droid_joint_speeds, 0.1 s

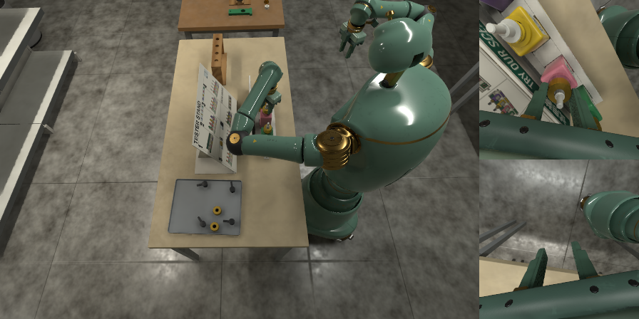R joints 93 74 -69 131 -127 129 -59, 361 -314 223, 0 0 -100, -94 35 0, 40. L joints 80 35 -67 114 131 -135 33, 434 136 155, 0 0 -100, -100 6 0, 35. Torso joints 304. Base. Camera -18 704 1071, 34 -30 -89, -70 -71 -3

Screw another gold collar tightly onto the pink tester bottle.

[0.00, 0.00, 0.00, 0.00, 0.00, 0.00, 0.00, 0.64, -0.21, -0.08, 0.26, -0.01, 0.14, -0.37, -1.67, 0.73, 0.000, 0.000, 0.000, 0.00]
